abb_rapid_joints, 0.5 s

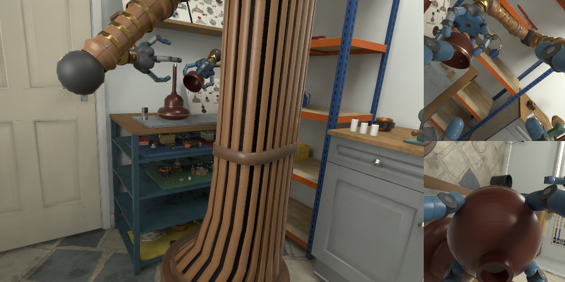R joints 81 77 -103 119 127 -66 -28, 472 -205 1101, -21 80 -56, 68 53 51, 108, tips 0 -63 179, 64 0 179, 0 64 179, -64 0 179. L joints 100 49 -115 136 124 -52 108, 396 50 1189, 0 -100 0, 0 0 100, 138, tips 0 79 179, 79 0 179, 0 -79 179, -79 0 178. Torso joints 443. Base. Camera -639 834 1123, 66 -71 -24, -73 -69 6
T_ROB_R: MoveAbsJ [81.2,76.6,-103.2,118.5,126.9,-66.4,-27.8], vmax, fine, tool0;
T_ROB_R: g_MoveTo 107.6;
T_ROB_R: Set_thumb [0.0,-62.7,178.7];
T_ROB_R: Set_index [63.5,0.3,178.5];
T_ROB_R: Set_middle [0.0,64.5,179.0];
T_ROB_R: Set_ring [-63.8,-0.4,178.7];
T_ROB_L: MoveAbsJ [99.7,49.2,-114.8,136.0,123.8,-52.0,108.4], vmax, fine, tool0;
T_ROB_L: g_MoveTo 137.8;
T_ROB_L: Set_thumb [0.0,78.7,179.0];
T_ROB_L: Set_index [78.7,0.2,179.1];
T_ROB_L: Set_middle [-0.3,-78.7,178.7];
T_ROB_L: Set_ring [-78.7,0.0,178.5];
Set_torso [443.1];
Set_base [0.0,0.0,0.0];

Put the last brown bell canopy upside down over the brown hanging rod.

T_ROB_R: MoveAbsJ [89.5,61.6,-108.5,129.8,129.4,-53.9,-30.3], vmax, fine, tool0;
T_ROB_R: g_MoveTo 92.6;
T_ROB_R: Set_thumb [0.0,-54.6,177.5];
T_ROB_R: Set_index [52.2,0.3,176.8];
T_ROB_R: Set_middle [-0.1,51.6,177.1];
T_ROB_R: Set_ring [-51.3,-0.3,176.8];
T_ROB_L: MoveAbsJ [99.7,49.2,-114.7,136.0,123.8,-51.9,108.4], vmax, fine, tool0;
T_ROB_L: g_MoveTo 138.2;
T_ROB_L: Set_thumb [0.0,78.9,179.0];
T_ROB_L: Set_index [79.1,0.2,179.0];
T_ROB_L: Set_middle [-0.3,-79.1,178.7];
T_ROB_L: Set_ring [-79.1,0.0,178.5];
Set_base [0.2,0.0,0.0];
